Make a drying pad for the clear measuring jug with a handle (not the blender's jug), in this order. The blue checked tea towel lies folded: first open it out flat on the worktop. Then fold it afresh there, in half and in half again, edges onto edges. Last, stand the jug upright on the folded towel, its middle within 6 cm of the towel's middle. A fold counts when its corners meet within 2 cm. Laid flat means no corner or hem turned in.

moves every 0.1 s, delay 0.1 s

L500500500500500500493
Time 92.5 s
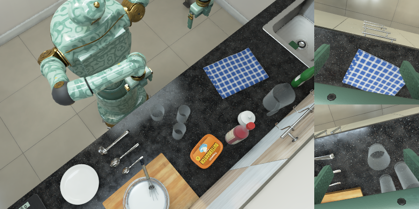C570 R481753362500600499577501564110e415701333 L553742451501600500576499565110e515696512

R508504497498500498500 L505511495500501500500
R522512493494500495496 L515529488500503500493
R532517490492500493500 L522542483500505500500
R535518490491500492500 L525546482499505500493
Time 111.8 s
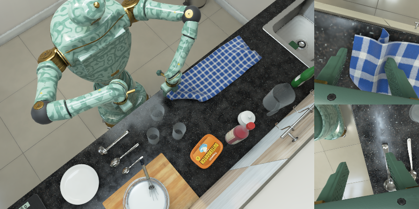C570 R462767340500600500565500424059e393712318 L520815383496600497577505564060e541723442

R508499508 L532467526502514497500e507489540
R511499509 L538472531503516496500e506493541
R513500508 L539473531504516496500e503493538
R512500508 L539474531504517495500e501494536
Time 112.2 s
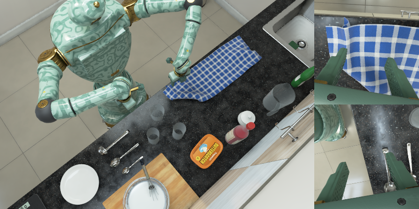C570 R466767343500600500565500424059e397712319 L533801394500600500588500548060e543717457

R512500508 L539474531505517495500e500496534
R512499508 L540473532505517496500e499498533
R512500509 L540474532505517496500e498500530
R512500509 L541475531506517496500e498502527
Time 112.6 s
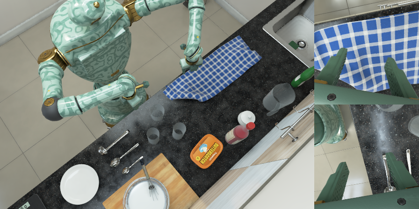C570 R471767347500600500565500424059e402711321 L549791407506600505596492526060e543716472

R512500509 L541475532506517496500
R513500509501500499500 L541476532506516496500
R514500510 L542479533506516496500
R517500512501500498500 L543482534507517497500
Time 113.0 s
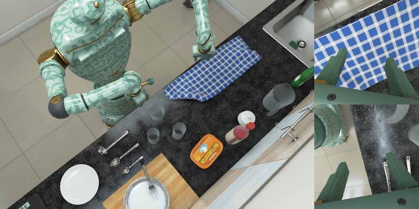C570 R476767350501600501565500424059e408712323 L566781420513599511599487501060e541717483

R521500515502500498500 L543485534507517497500e499510516
R525501517502500497500 L544487534507516498500e499511514
R528501519503500497500 L545490535507516498500e499509511
R529502520503500496500 L545492535507516498500e499508509
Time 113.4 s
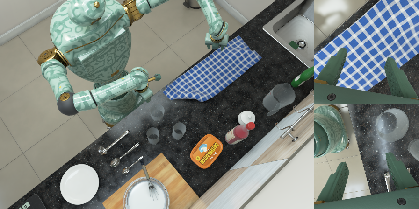C570 R486768357504600503565500424059e416713327 L584775434518597516596486477060e541720490

R529501520503500495500 L544494536507516498500e500509507
R528501520503500495500 L544495536507515498500e501510504
R528501521504500495500 L545495536507515498500
R529502520504500495500 L545495536507516498500
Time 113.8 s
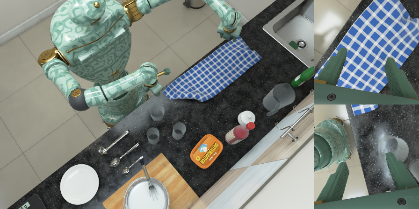C570 R498768365509599508565500424059e425716332 L602773449523595521588488455060e541724492

R529502520504500495500 L545495536507516499500
R529501520503500496500 L545495535508515499500
R528501520503500496500 L544495534508515499500
R527501519503500495500 L541496533507514499500
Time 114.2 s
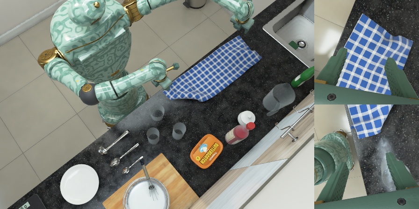C570 R510769374515598513565500424059e434719340 L620772464528593525576494436060e542725488

R525501517503500495500 L539495532507513499500
R518501512502500497500 L529496523506510498500
L514497510
R501499501
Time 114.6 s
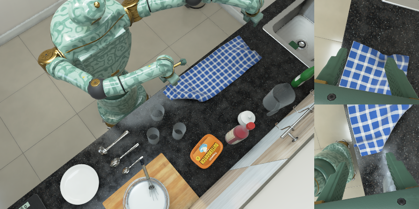C570 R519770380519597516565500424059e440722347 L633771475532591528565500424060e545727476

hold
hold
hold
hold
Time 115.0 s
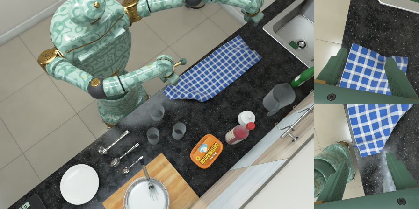C570 R519769380519597516565500424059e441722348 L634770475533590528565500424060e545727475

R499500500 L500499501
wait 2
R500500500
R500502500 L500502500
R499507500e500508497 L500507499e501505498
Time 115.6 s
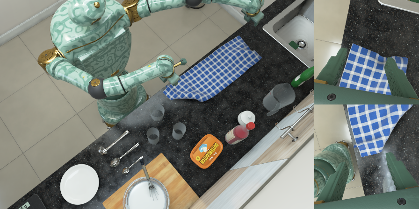C570 R519770380519597516565500424059e440722347 L634770475533590528565500424060e545727475

R500514499501500500500e501514494 L500514499e502511501
R500521499e502518493 L500520499e502517505
R501525499e502521492 L500525500500500501500e503522507
R500529500e503524492 L499529501e503523508
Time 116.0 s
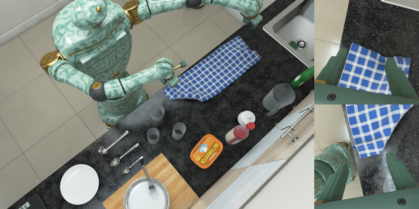C570 R520776380519597517565501424059e441727346 L634776475533590528565500424060e546731476

R499525500e503521493 L499525501e502519506
R499519500e502517494 L499519500e501516505
R499519500e503517493 L499520499e502517506
R499522500e503520492 L499522500e502520506
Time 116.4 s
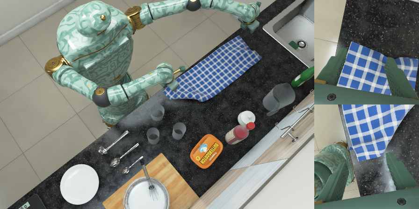C570 R520786380519597517565500424059e442736343 L634787475532591528565501424060e547739478

R500523500e504522492 L500523501e502521506
R499523501e504522492 L500522500e502522506
R499520500e503518493 L499520500e502519505
R499517500e503515494 L499516500e501516504
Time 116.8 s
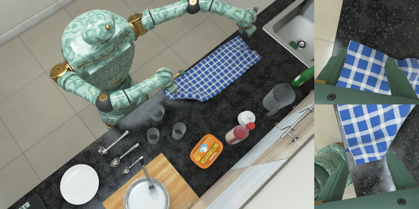C570 R520796379519597517565500424059e444745339 L634797475532591528565501424060e548748481

R499518500e504517493 L499518501e501518505
R499519501e504518493 L499519500e501520506
R499516501e503515494 L499517500e500518505
R499511501e503512494 L498512502e500515505
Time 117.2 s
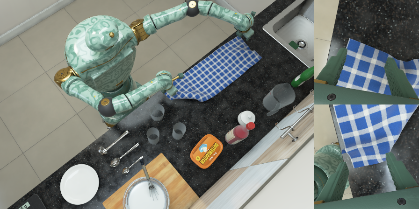C570 R520804380519597517565501424059e445752336 L634805474532591528565501424060e548756483

R498506501e502509496 L498506502e499511503
R499501501499500500500 Le499504501
hold
L499499501500500499500
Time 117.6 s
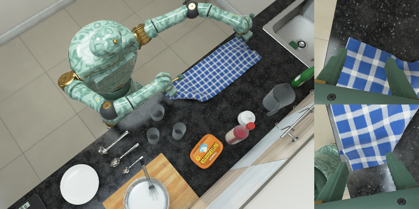C570 R520807380520597517565500424059e446755335 L634808475532591528565501424060e548760484

hold
R500501499 L500500500500500500500
R499508501501500500493 L501506502500502500495
R497523504 L504519505499508500500
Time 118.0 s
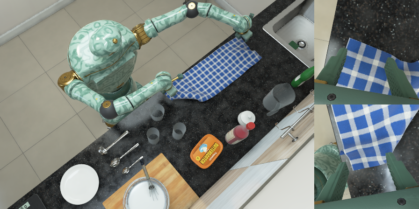C570 R519807380519597516565500424059e446755335 L634808475533590528565500424060e548760485

R497531505501501500500 L506526507499510501500
R498524504 L504521505
R499514501 L501513502500502500500
R499509500 L499509500
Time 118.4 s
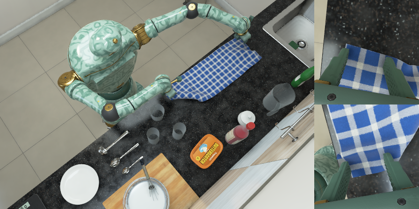C570 R519817382520596518565501424052e447761333 L636816477534591524557500418055e548764487

R499508501 L499508500
hold
hold
hold
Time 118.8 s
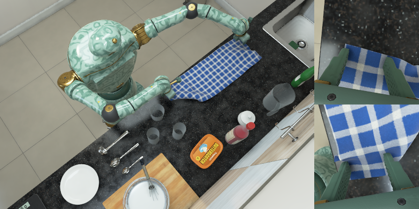C570 R518820382520596517565500424052e447762333 L636818477535591524557500418055e548765487

R500502500 L500501501
R500502500500500501490 L500499501500500500490
R499502500500500501490 L499499500500500500490
R498502500500500501490 L498499500500500500490
R498502500501500500490 L499499500500500500490
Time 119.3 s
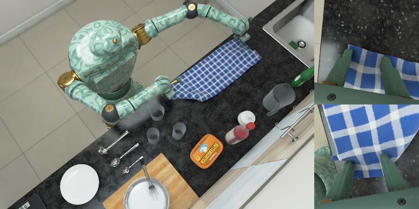C570 R519820381520597517565500424042e447762333 L636818477535591524557500418045e548765487

R498502500501500500490 L499500500500500500490
R498502499500500501490 L499500499500500500490
R498502499500500501490 L498500499500500500490
L499500499500500500490
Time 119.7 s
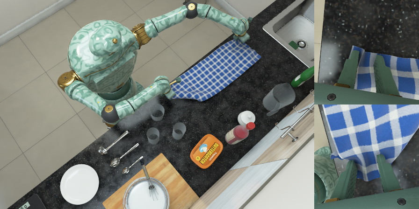C570 R518820381521596517565499424032e446762332 L636818477535591524557500418025e548765488

L499499500500500500490
L500500500500500500492
R500500501500500501490 L501498501500500500492
R500492501500500501490 L501490501500500500495
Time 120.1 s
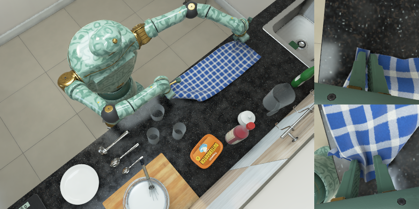C570 R518820381521596517565500424023e446762332 L635818477535591524557500418005e548765488

R499482501501500501494 L500481501
R499476501501500500494 L499476500
R499477500500500500492 L499476500
R499486500 L500485500
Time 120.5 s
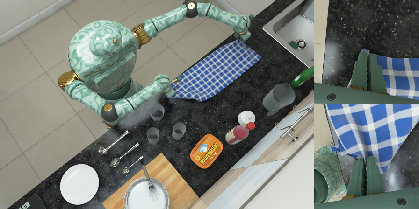C570 R518814381520596518565501424003e446759333 L636812477535591523557499418002e548763487

R500494500
R500499500
hold
hold
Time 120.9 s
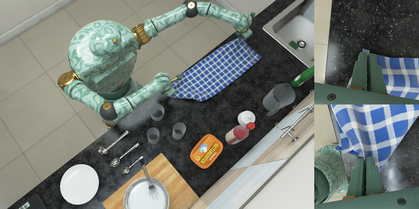C570 R518810381519597517565501424002e446757334 L636808477535591524557500418002e548761487

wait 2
R498483498500501492500 L496483498500500494500
R496466495501502484500 L492467496500499488500
R493456494502502480500 L489456494500499485500
R494457494502502480500 L489457493500499484500
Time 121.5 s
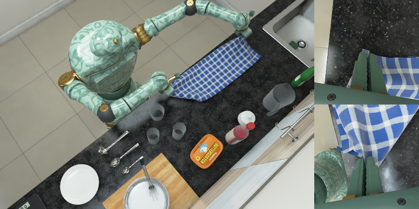C570 R518804380530594518564494423002e441754330 L635802476542587524557495418002e545762492

R496459493501502481500 L491460494500499484500
R496458493501501481500 L492460495500499485500
R496457493501501480500 L492458494499500485500
R498456491500502480500 L493456491499500484500
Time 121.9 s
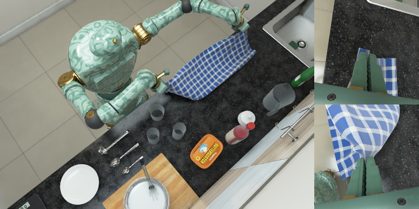C570 R516786377556581519558478421002e430750321 L631785473560576524555483418002e542767500

R502454488499503481500 L497454488498500484500
R505451485498503481500 L501453485496501484500
R510450480496503482500 L506450480494503484500e500484495
R514449475494504483500 L512449476493504484500
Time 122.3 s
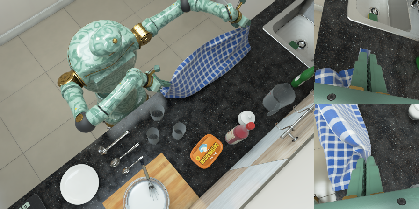C570 R517767373576562516547463420002e421747317 L629766469576561522549468419002e541766501

R520451472493506485500 L518451472493505486500
R523452470491506487500 L522452469492506487500
R524453469491506488500 L523453468491507487500
R524453468491507488500 L523453468491507487500
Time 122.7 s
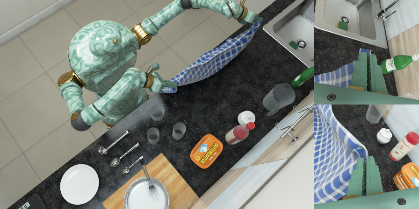C570 R524746361589546505532446422002e419742318 L636746457588546512536452420002e541753495

R524454469491507487500 L524453468491506487500
R524455469490506487500 L524453469492506487500
R525455468491506488500 L524454469492506486500
R525455468491506488500 L524454469491506486500
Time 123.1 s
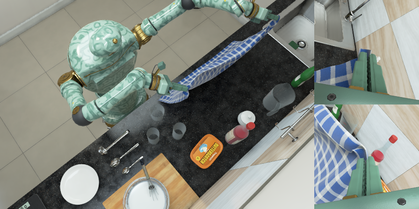C570 R535727348595530492515432428002e422738323 L647726444595531499520437425002e541742482

R525459468490507487500 L525458468491506485500
R525466467490507485500 L525464467491507484500
R525479469490507485500 L525478470491506483500
R523494471490507485500 L523492474491505483500
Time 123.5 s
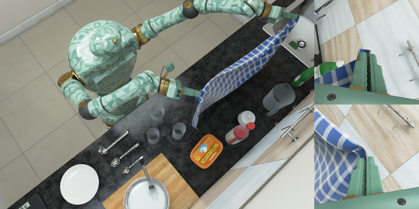C570 R545710335598511481496422437002e429737329 L657710430599511487499427432002e544738462

R520508476491506486500 L521506478491505483500
R515517482492505488500 L516514482492505485500
R505519494496502495500 L505517492496504493500e503504513
R495518506501500501500 L496519506500501502500e496489532
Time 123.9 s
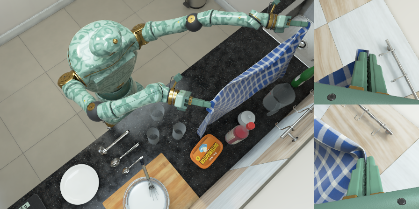C570 R554711324596489473476418449002e435745329 L666711420597486480477422442002e548745450

R488515512503499505500 L489519517502499507500e494486540
R489516514503499506500 L488518516502499507500e494492536
R491518512503499506500 L490519512502499507500
R488524515504498508500 L488524515503498509500
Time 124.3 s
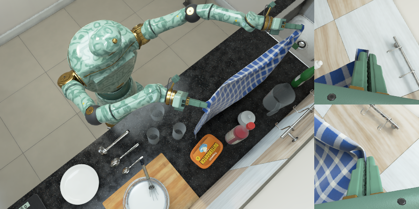C570 R551718328596494473480418447002e432746325 L663718424598491480481422441002e546741464

R480532523506497512500 L480532523505498513500
R474540530507496515500 L474539531506497516500
R473543532508495517500e484494492 L473543533507497518500
R474545531509495517500e486493494 L475546531507497518500e492514538
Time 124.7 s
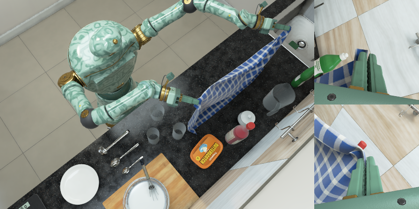C570 R544731336597510477494420440002e427746321 L656731433598508483496423436002e542742480

R474545531509496517500 L475546531507497518500e494519533
R473546531509496517500 L474546532507497518500e495522529
R473545532509495517500 L474544532508496519500e495522525
R473545532509495517500 L474545532508496519500e497524521
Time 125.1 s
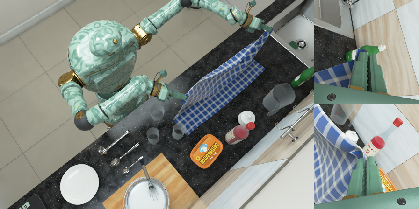C570 R533751349593535485516429431002e422744318 L645750445593534489517431429002e539750495

R473545531509495517500 L475545533508496518500
R474544531509495516500 L476544533507496518500
R476542529509496515500 L477542530507496517500e498528512
R476541528509496515500 L477541528508497517500e493511512
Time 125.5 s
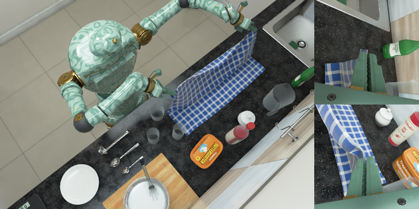C570 R521769362583556497535444425002e421747317 L635769458582557498536445425002e538763504

R475542529509495516500 L476543530508496517500e486490514
R474542531509495516500 L473544535508496518500
R473544532509495516500 L473546536508496519500
R474544531509495515500 L474546535508496519500
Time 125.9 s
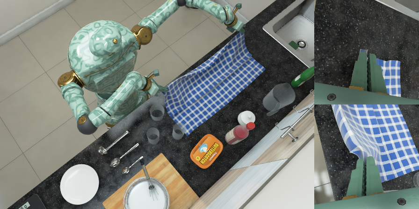C570 R511787373568572510550464421002e424752316 L625787470567574508550463422002e533762509

R474544530510495515500 L474545533508495518500
R473544530510495515500 L474544533508495517500
R473544531510495515500 L474544532508496517500
R477538527508496513500 L477539528507497516500
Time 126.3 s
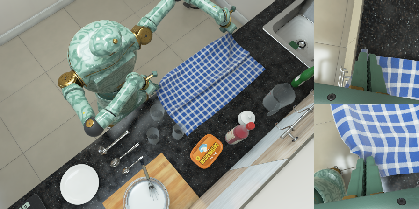C570 R500806386550583524561486422002e429762315 L614806483546587520562486422002e528757512

R487522516505497508500 L487522517505498510500
R495507505
hold
hold
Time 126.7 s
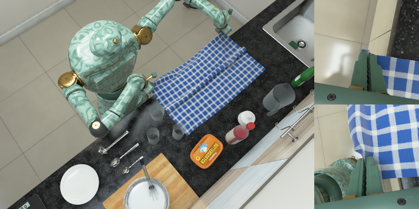C570 R494816393538586533565500424002e432769316 L608816491532591528565501424002e528756512

hold
hold
L499499500
hold
hold
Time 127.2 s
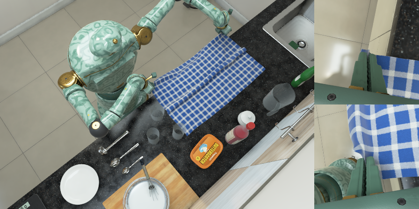C570 R494816393538586533565500424002e432769316 L608816491532591528565500424002e528756512

hold
R493501507 L495501509
R486503514 L490503517
R482503517 L487504522
R483503516 L488503520
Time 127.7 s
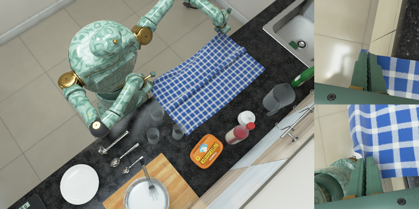C570 R491817396538586533565500424002e432769316 L606817494532591528565500424002e526754513

R489502510 L492502513
hold
hold
hold
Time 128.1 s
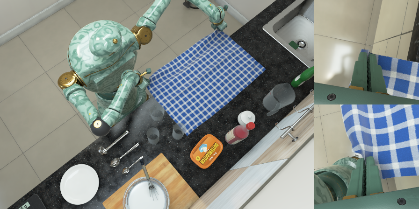C570 R487818400539586533565500424002e434769317 L603818499532591527565500424002e522752515

hold
L500498502500500500520
L500497503500500500540
L499497505500500500540
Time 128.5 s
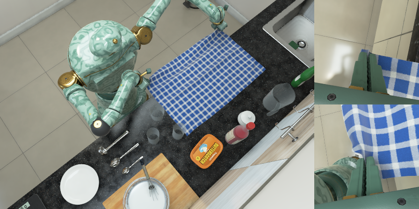C570 R487818400538586533565500424002e434769317 L603818500532591528565500424002e522752515

L499493504500500500540e497501503
L502476499500500500537
L504461491499501499512
L505464475499506498500
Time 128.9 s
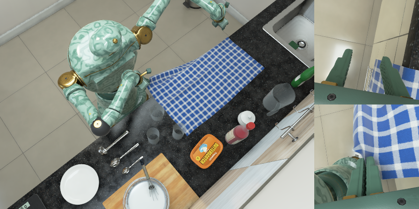C570 R487818400538586533565500424002e434769317 L603811500532591527565500424050e521752516

L505477458498512498507
L506492448498516497500
L506501445498517496506
L505504444498517495500
